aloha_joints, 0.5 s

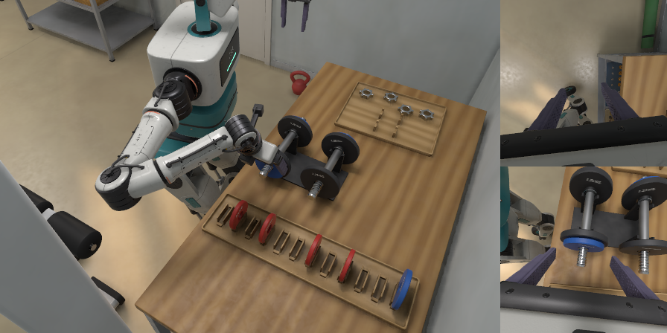R joints 98 94 -83 134 115 -77 -32, 316 -258 136, 14 45 -88, 96 -29 0, 116. L joints 107 102 -81 119 -80 114 -82, 269 481 158, 0 0 -100, 98 -17 0, 75. Torso joints 328. Base. Camera 470 -989 988, -17 63 -76, 97 25 -1
[1.860, 1.786, -1.409, 2.075, -1.401, 1.987, -1.426, 0.58, 1.716, 1.644, -1.457, 2.344, 2.003, -1.350, -0.562, 0.91, 0.328, 0.000, 0.000, 0.000]

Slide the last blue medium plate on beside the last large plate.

[1.860, 1.786, -1.409, 2.076, -1.401, 1.987, -1.425, 0.58, 1.706, 1.639, -1.408, 2.188, 1.932, -1.340, -0.424, 0.94, 0.328, 0.000, 0.000, 0.000]
